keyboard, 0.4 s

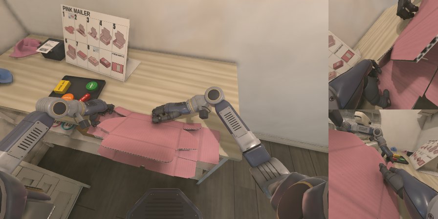R -3 560 301, -41 83 -37, -89 -28 36, 0, tips 64 95 79, 23 80 105, 5 84 111, -13 78 106, -32 69 91. L -273 593 360, 0 100 1, -62 1 -79, 33, tips 15 -13 109, 15 -80 110, 6 -44 74, -10 -40 66, -21 -39 60. Base. Head 0 55. Camera 596, 0 82 57, 100 0 0

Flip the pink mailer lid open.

L> z3
